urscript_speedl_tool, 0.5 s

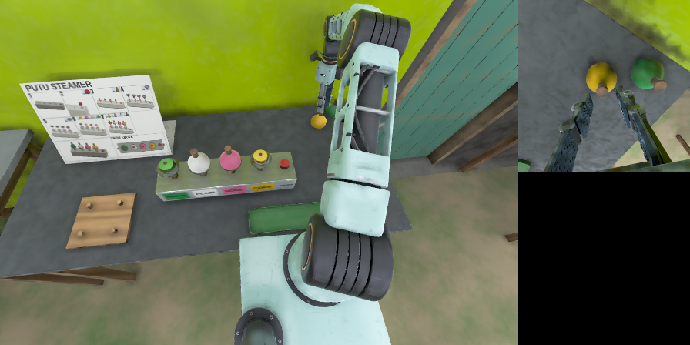R 270 623 682, 11 99 -9, 63 0 78, 40. Base. Head -4 60. Camera 1530, 0 87 50, 100 0 0

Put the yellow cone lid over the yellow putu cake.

speedl(in_tool([0.009, -0.003, 0.054, 0.00, 0.00, -0.02]), a=5)
rq_move(224)
set_base([0.000, 0.000, 0.000])
set_head([0.00, 0.00])
